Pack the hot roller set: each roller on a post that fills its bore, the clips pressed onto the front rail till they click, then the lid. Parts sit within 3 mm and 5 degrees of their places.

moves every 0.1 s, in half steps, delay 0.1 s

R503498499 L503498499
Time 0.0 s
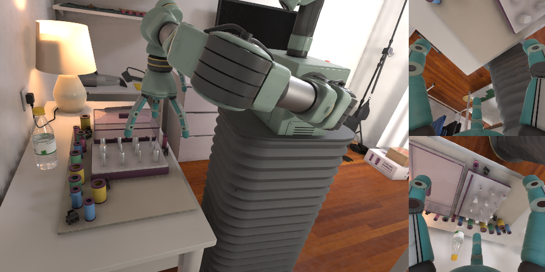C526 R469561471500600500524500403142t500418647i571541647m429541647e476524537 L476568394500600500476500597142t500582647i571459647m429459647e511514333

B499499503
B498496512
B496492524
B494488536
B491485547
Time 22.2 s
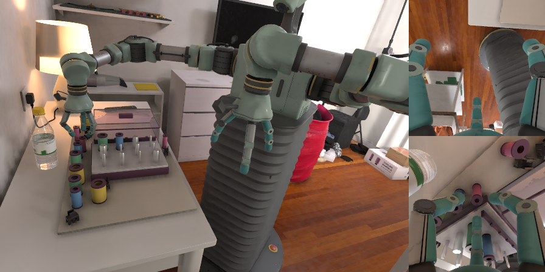C526 R398611451500600501573499569044t500470647i526515646m474515647e434540511 L532568377500600500418500557142t500582647i571459647m429459647e599514355

hold
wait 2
R507514500498500499500t500505500i497498501m504497500
R507528500
R507536500i496498500m504498500
R506530499t500504499i495497498m506497498
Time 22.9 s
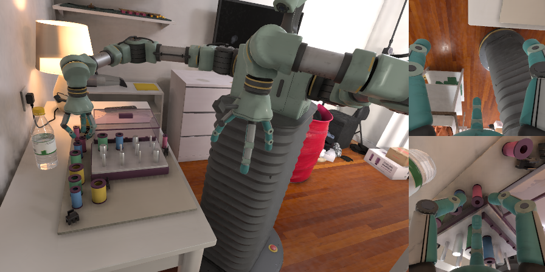C526 R398615451501600500572499569037t500474647i524514647m477513647e434542510 L532568377500600500418500557142t500582647i571459647m429459647e599514355

R504518501499500502500t500501500i499499500m501500500
hold
hold
hold
Rt500504500i496498500m503498500
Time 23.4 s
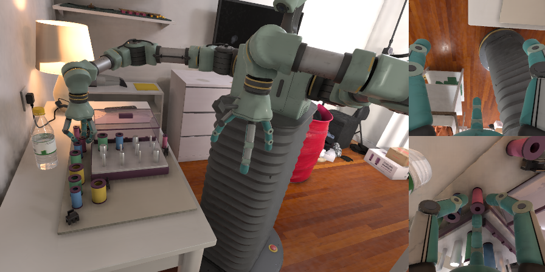C526 R399618451500600500573500569034t500475647i522513647m479513647e434543510 L532568377500600500418500557142t500582647i571459647m429459647e599514355

Rt500512500i489494500m510494500
Rt500505500i496498500m504498500
Rt500505498i493496497m507496497
Rt500510495i487492493m512493493
Rm513492493
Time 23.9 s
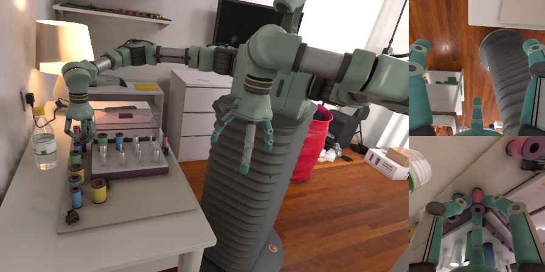C526 R398618451500600500573500569018t500483646i515509646m485509646e434543510 L532568377500600500418500557142t500582647i571459647m429459647e599514355

R503494499i488493494
R504480501t500510496i488493494
R503460502i487492493
R503434502t500510495m512493494
R504412501t500511495m513493494
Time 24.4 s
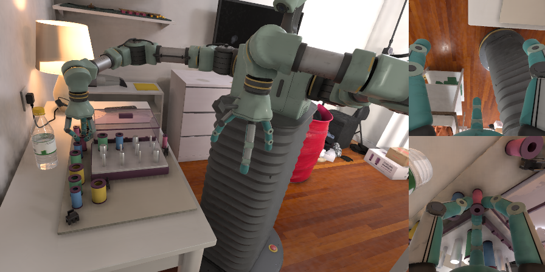C526 R399615451500600500573500569016t500484646i514508646m486508645e434541511 L532568377500600500418500557142t500582647i571459647m429459647e599514355

R511392498
R523384494i486491493m514492493
R550394483i486491492
R577414472t500512494i485491491m515491492
R601446462t500513493i483490490m516490491
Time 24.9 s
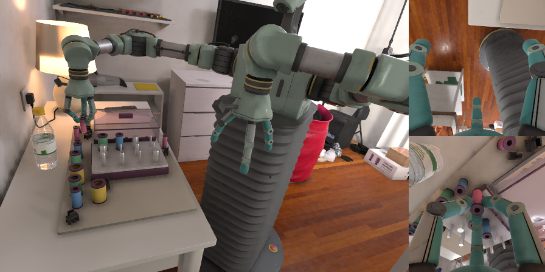C526 R403594449500600499573501569016t500484646i514508646m486508646e434532513 L532568377500600500418500557142t500582647i571459647m429459647e599514355

R617474455
R623496453
R625506454
R624510455
R623510457
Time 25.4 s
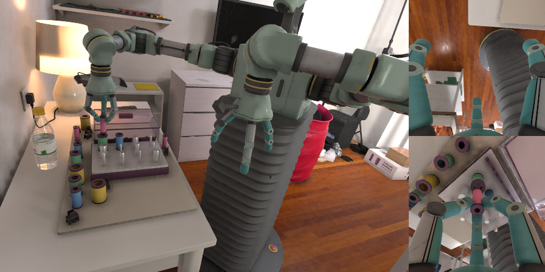C526 R427590439499600500573501569016t500484646i514508646m486508646e434532509 L532568377500600500418500557142t500582647i571459647m429459647e599514355

R617510458
R613510460e501504438
R598510465
R585508470
R565504479
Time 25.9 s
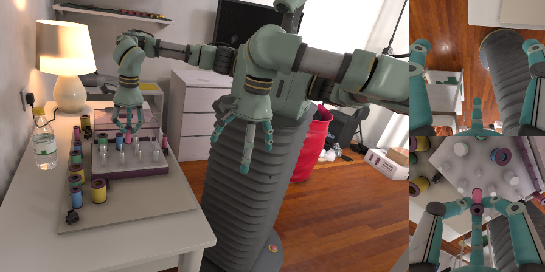C526 R450593431499600500572500569016t500484646i514508646m486508646e434534498 L532568377500600500418500557142t500582647i571459647m429459647e599514355

R549502485
R527500492
R514498497
hold
hold
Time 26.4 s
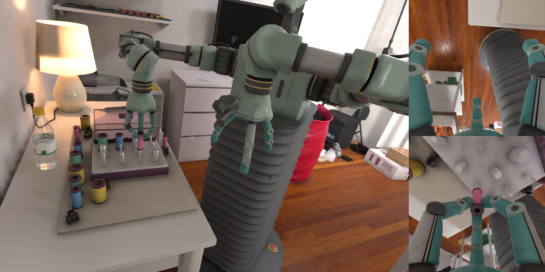C526 R458594428500600500573500569016t500484646i514508646m486508646e434534494 L532568377500600500418500557142t500582647i571459647m429459647e598514355

hold
R502502501498500499500
R499508502
R501516503
R502522501
R503534502
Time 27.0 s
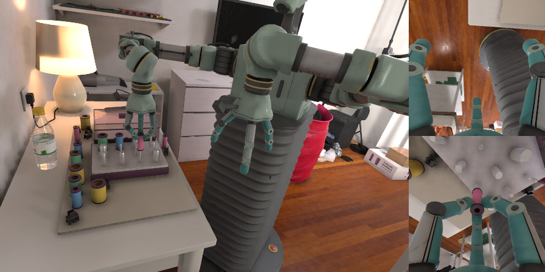C526 R458596428500600499573500569016t500484646i514508646m486508646e434536495 L532568377500600500418500557142t500582647i571459647m429459647e599514355

R503544502i485490491
R503552502
R503552499
R503544499
R503530499
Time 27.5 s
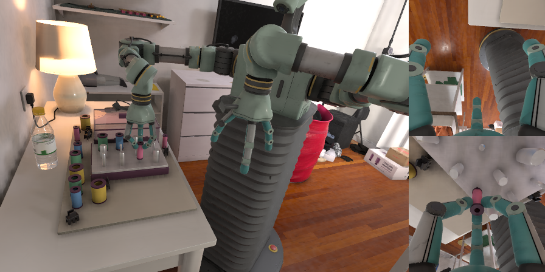C526 R458606428501600499573500569016t500484646i514508646m486508646e434542494 L532568377500600500418500557142t500582647i571459647m429459647e599514355

R502516501m515489491
hold
hold
hold
hold
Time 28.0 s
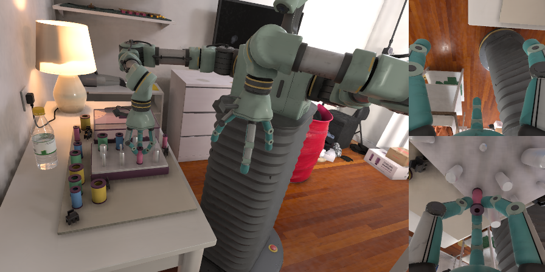C526 R458609428500600499573500569017t500484646i514508646m486508646e434543494 L532568377500600500418500557142t500582647i571459647m429459647e599514355

R503498502t500507497i492495496m508494496
R503496502t500499500i499500500m501500500
R502494501t500499500i501501500m499501500
R502490501t500498500i502501500m498501500
R502480501t500497500i503502500m497502500
R503464499t500492500i507504500m493504500
R497442491499502502500t500491500i507504500m492504500
R487426477499506502500i506503500
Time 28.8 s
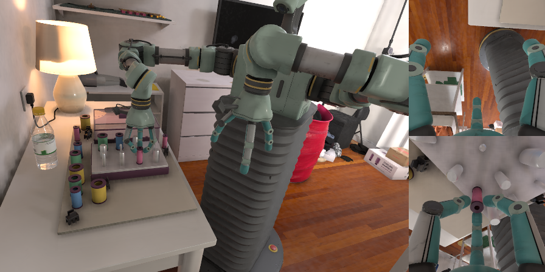C526 R458605428500600499573500569030t500477646i520511646m481511646e434540494 L532568377500600500418500557142t500582647i571459647m429459647e599514355

R468436447499516504500i503502500
R448458419498526506500m498501500
R435494399498532511500
R431518391498536511500
R431536391497536512500
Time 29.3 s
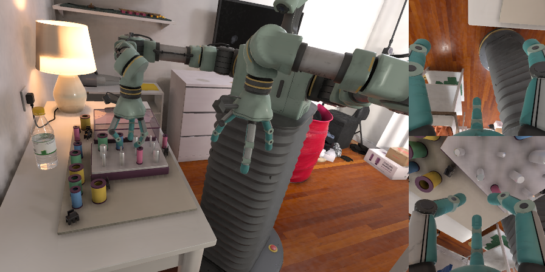C526 R448597414496600498582504557040t500472646i524514646m476514646e436536481 L532568376500600500418500557142t500582647i571459647m429459647e598514355

R430540393497536512500
R432542394497534512500
R432540397497534512500
R440536407499530512500
R449532422501526510500
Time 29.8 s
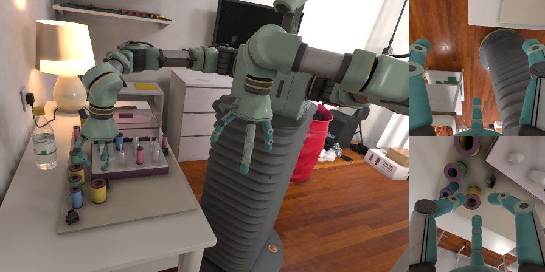C526 R433605391489599499593511534040t500472646i524514646m476514646e445541459 L532568376500600500418500557142t500582647i571459647m429459647e599514355

R462524441499518509500
R474518461498512506500
R485510480
hold
hold
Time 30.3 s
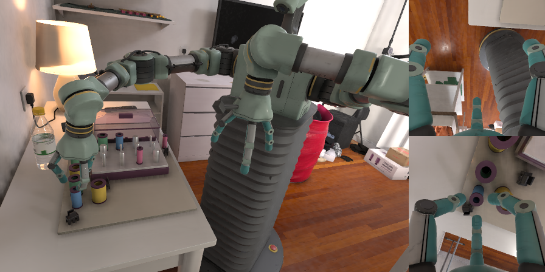C526 R425610380485599501596514523040t500472646i524514646m476514646e453544448 L532568376500600500418500557142t500582647i571459647m429459647e599514355

hold
hold
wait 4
R503518502
R503538502
R505548503
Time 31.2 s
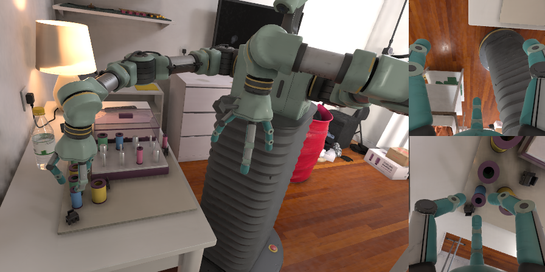C526 R425612380485599501596515523040t500472646i524514646m476514646e453546447 L532568376500600500418500557142t500582647i571459647m429459647e599514355

R503540502
R503522502499500502500
R503510502
hold
hold
